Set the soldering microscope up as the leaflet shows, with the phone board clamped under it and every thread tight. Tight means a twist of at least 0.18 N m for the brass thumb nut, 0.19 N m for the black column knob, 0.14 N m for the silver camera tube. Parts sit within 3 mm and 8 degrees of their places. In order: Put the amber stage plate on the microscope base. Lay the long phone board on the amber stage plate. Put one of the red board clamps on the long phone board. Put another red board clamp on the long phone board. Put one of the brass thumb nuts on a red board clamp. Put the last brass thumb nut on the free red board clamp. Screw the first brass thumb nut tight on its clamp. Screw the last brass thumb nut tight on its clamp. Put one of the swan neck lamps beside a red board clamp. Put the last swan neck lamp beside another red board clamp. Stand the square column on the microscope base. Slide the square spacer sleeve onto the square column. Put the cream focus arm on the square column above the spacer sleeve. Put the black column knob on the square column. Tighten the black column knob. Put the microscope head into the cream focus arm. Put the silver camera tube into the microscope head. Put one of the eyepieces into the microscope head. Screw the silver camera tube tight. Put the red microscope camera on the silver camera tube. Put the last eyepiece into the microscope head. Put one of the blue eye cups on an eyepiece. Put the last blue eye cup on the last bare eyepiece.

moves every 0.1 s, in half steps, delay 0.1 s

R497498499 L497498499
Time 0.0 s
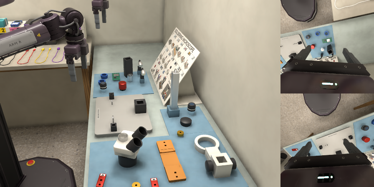C530 R442612478500600500515500599110e367576430 L451592586500600500515500599110e383510609

B503500502
B509499506
R501500497 B518499512
B528499519
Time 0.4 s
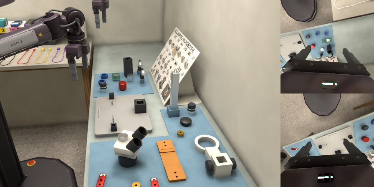C530 R446612479500600500513500599110e372576430 L453591588500600500513500599110e385509609

B536499524
B542498528
L501500497 B546498530
B548499533
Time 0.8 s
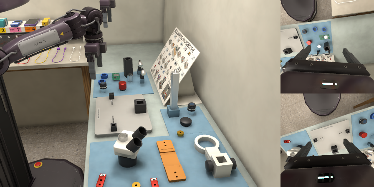C530 R464613484500600500505500600110e394576429 L462592592500600500505500600110e392509609

B550499534
B549499533
B547499531
B542499529
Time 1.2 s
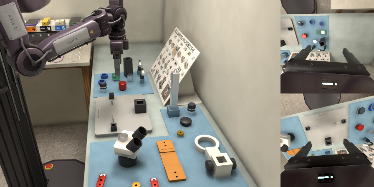C530 R484612493500600500495500600110e421576430 L471592600500600500495500600110e400510609

B537498525
B530498520
B522499515
B512500509
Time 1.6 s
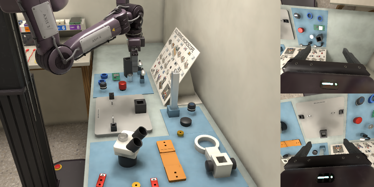C530 R498612499500600500488500599110e437576432 L477592605500600500488500599110e405510609

hold
hold
hold
hold
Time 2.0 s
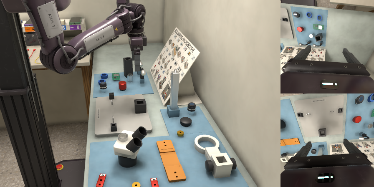C530 R497612499500600500488500599110e438576433 L476592606500600500488500599110e405510610

hold
hold
hold
hold
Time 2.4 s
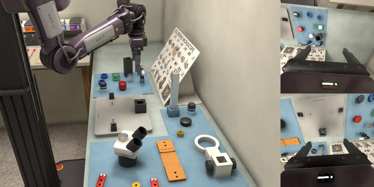C530 R498612500500600500488500599110e439576433 L477592606500600500488500599110e406510610

hold
hold
R502500489500506500474 L506498494501500497500
R509502477500512500500 L514500488501500494500
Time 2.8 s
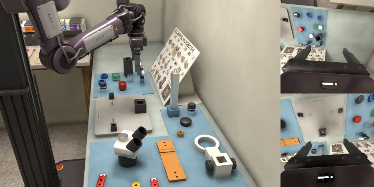C530 R498612499500600500490500599110e439576433 L477592605501600500488500599110e406510610

R513506465500516500500 L521502481502500492500
R513508455500522500500 L528502477501500487500
R517508446500528500500 L534502472502500484500
R522508439502532499500 L539504469502500482500
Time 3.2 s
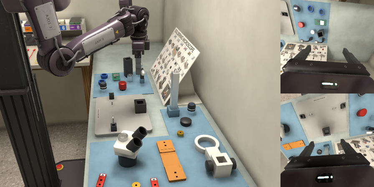C530 R502614488500600500510500600084e437577428 L485593600511599501488500599110e407509610

R524510438502534499500 L544506468504500481500
R524512438500534500500 L543506471504500481500
R524512438497534499500 L542504469502500482500
R524510438499534498500 L541502468502500482500
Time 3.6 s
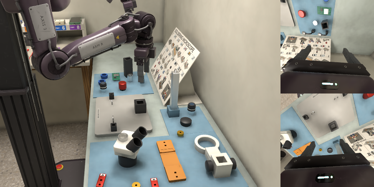C530 R507617476500600500532500595084e435577424 L494595594523597503487499599110e409506610

R525510437500532500500 L541502468502500482500
R525510437500532500500 L541502468502500482500
R524510438500534500500 L541502468502500482500
R523510437500534500500 L541502468501500480500
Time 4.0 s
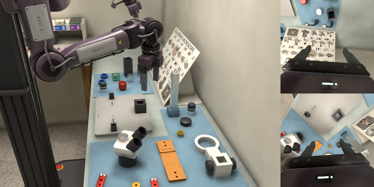C530 R513619462500600500556500583084e433577422 L504596588536593505487499599110e415501611

R523510437500532500500 L542502469501500480500
R523510437499532498500 L540502471502500482500
R524510438499534498500 L540502471502500482500e559462492
R524512438500534500500 L542502469502500482500e566460487
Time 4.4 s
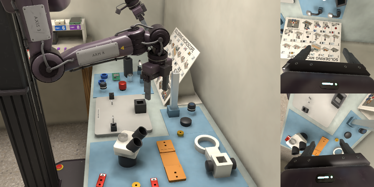C530 R518622449500600500575500566084e433577421 L514597581549587507487500599110e425494610

R524512438500532500500 L542502469504500481500e565468485
R521512438500532500500 L538502470502500482500e564476481
R521510438499534498500 L538502470502502482500e567478477
R523508437499534498500 L540502471502502482500e567486474
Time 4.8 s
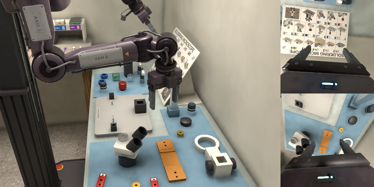C530 R524625433500600500591500541084e435577421 L524598574562578508487500599110e440488606

R525506437500532500500 L541500468502500482500e571490469
R522510439500532500500 L541500468502500482500e567494467
R520508448499528498500 L535500469502500484500
R515506458500522500500 L526500478501500487500e547500473
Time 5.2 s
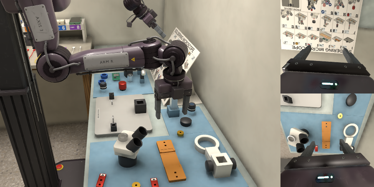C530 R530627421500600500598500520084e440577421 L533599568571570510487500599110e453487600

R509502470500516500500 L516498484501500490500e545492470
R502502482499510498500 L509498489501500494500e537490473
R501502490 L501500494501500497500
L499498498
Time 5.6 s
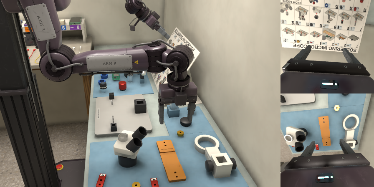C530 R531628418500600500599500513084e441576421 L536598566574567510487500599110e460485595

R497498499500500500500
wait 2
R499500498
L496498498
L495498496
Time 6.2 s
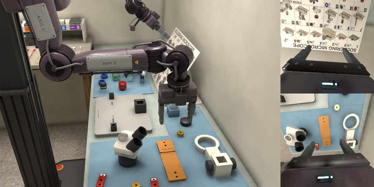C530 R531628418500600500599500513084e441576421 L536598566574567510487500599110e460485595

hold
hold
hold
R496514498500500500496
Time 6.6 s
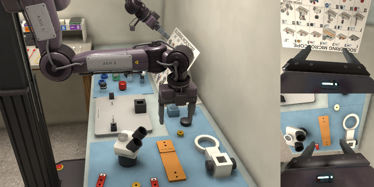C530 R531628418500600500599500513084e441576421 L535598566574567510487500599110e460485595

R495532496
R494552494500498500500
R493566493500496500500
R491574494
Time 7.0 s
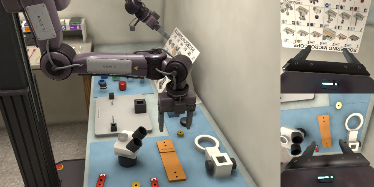C530 R530639417500600500599500515080e441576425 L535598566574567510487500599110e460485595

R492576496
R494572494
R494564494
R494554494
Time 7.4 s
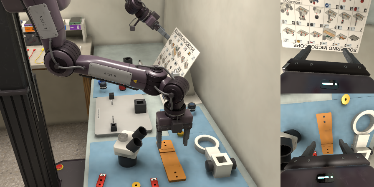C530 R529657416500600500599500515080e443575429 L535599566574567510487500599110e460485595

R496542498
R494528499
R496518498
R499508498
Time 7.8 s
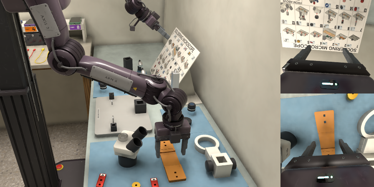C530 R528663416500600500599500515080e445575430 L535598566574567510487500599110e460485595

hold
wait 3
R498498497
R497498495
hold
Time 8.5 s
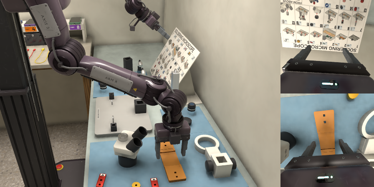C530 R528663416500600500599500515080e445575430 L535598566574567510487500599110e460485595

hold
hold
R497500499500498500492
R498506497
R497510495
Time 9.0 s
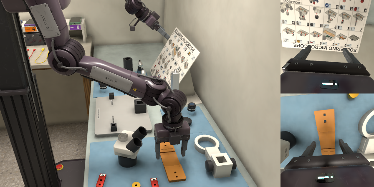C530 R528663415500600500599500516080e445575430 L535598566574567510487500599110e460485595

R498508497
R499508498
R499510498
R497508499
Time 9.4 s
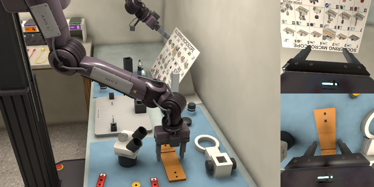C530 R528666415500600500599500516072e447575430 L535598566574567510487500599110e460485595

R498506501
R498506501
R499504498
R499504498
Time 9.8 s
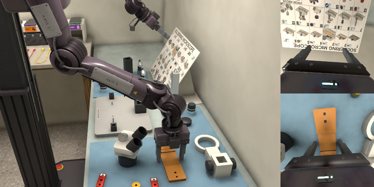C530 R528667415500600500599500516072e447575430 L535598566574567510487500599110e460485595

hold
R499502498
R499504498
R499498498
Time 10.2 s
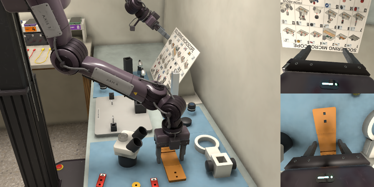C530 R528668415500600500599500516071e448574430 L535598566574567510487500599110e460485595

hold
hold
hold
hold
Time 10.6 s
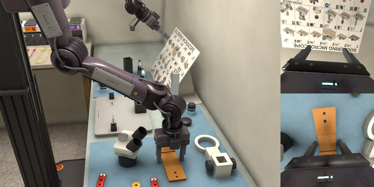C530 R528668415500600500599500516072e448575430 L535599566574567510487500599110e460485595

hold
R497500499500500500473
hold
hold
hold
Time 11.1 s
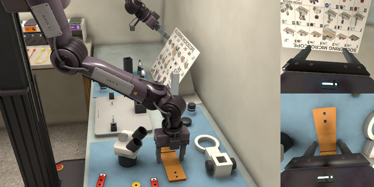C530 R528668415500600500599500516072e448575430 L535598566574567510487500599110e460485595

hold
R499500498
hold
hold
R499490498
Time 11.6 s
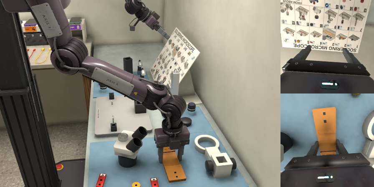C530 R528668415500600500599500516057e448575430 L535598566574567510487500599110e460485595

R499482498
R497470499
R497460502
R495456511
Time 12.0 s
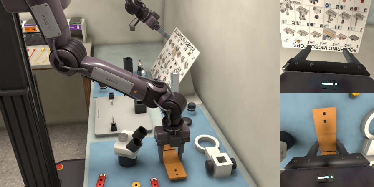C530 R528663415500600500599500516057e445575430 L535599566574567510487500599110e460485595

R492456524
R485460546
R481462568
R477468580
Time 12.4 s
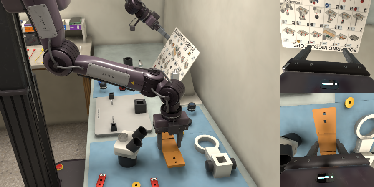C530 R526654423500600500599500516057e439576431 L535598566574567510487500599110e460485595

R472472584
R466474583
R461476579500502500500
R448484573
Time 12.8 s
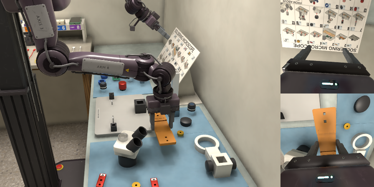C530 R518647444500600499599500515057e433576431 L535599566574567510487500599110e460485595

R435494568
R428498565
R425498565501502502500
R427498563
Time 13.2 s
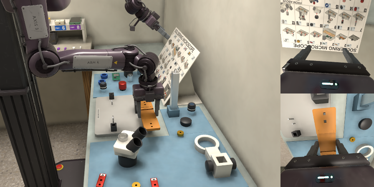C530 R503646460500600499599500514057e424576429 L535598566574567510487500599110e460485595

R430502564
R427510563
R423516561502500499500
R421522558e466494511
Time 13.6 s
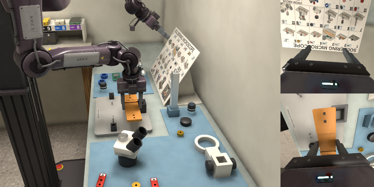C530 R489648472500600499599500514057e417576429 L535599566574567510487500599110e460485595

R426524555
R437522542
R450518533
R465514523
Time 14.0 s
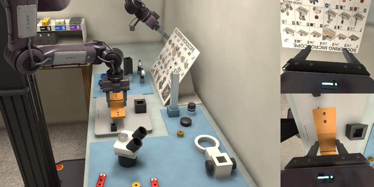C530 R474653484500600500599500514057e411574432 L535598566574567510487500599110e460485595

R478508514
hold
hold
R499498498
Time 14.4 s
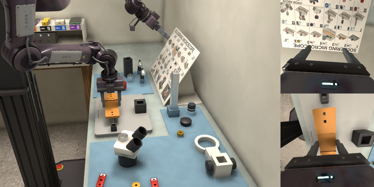C530 R470655487500600500599500514057e410574433 L535599566574567510487500599110e460485595

hold
hold
R500502500
R502504499500502500500
R502504499
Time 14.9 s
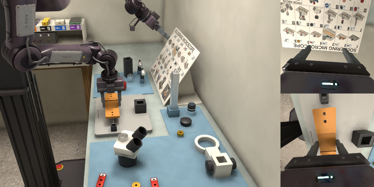C530 R470656487500600500599500513057e410573434 L535599566574567510487500599110e460485595

R499506498
R499506498
R499504498
R499504498e506502498
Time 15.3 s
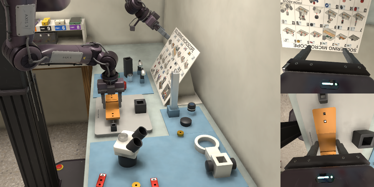C530 R471657487500600500599500513057e410573435 L535599566574567510487500599110e460485595

R499506498
R499508498e507502496
R499506498
R501508497
